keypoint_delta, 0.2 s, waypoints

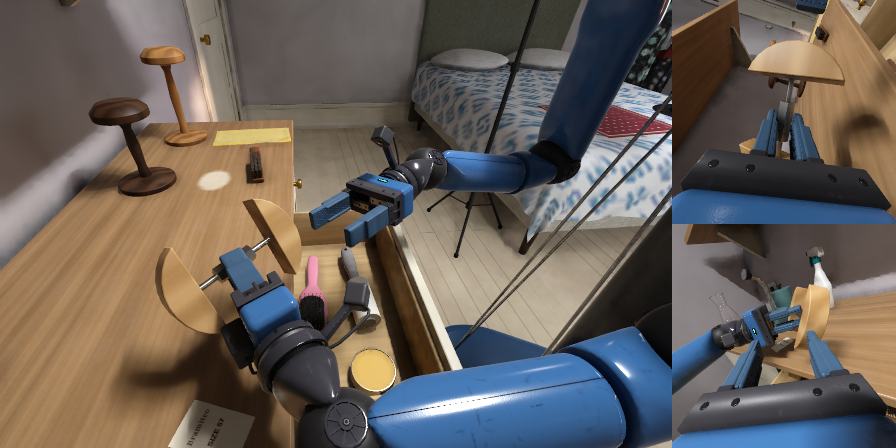R 2 268 342, -72 4 -70, -68 16 71, 62. L -118 281 270, -57 0 82, 6 100 5, 21. Camera 560, 1 61 79, 100 -1 0

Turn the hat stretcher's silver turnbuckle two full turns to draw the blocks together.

R482503478496489503498498503 L495510466510457509518479506
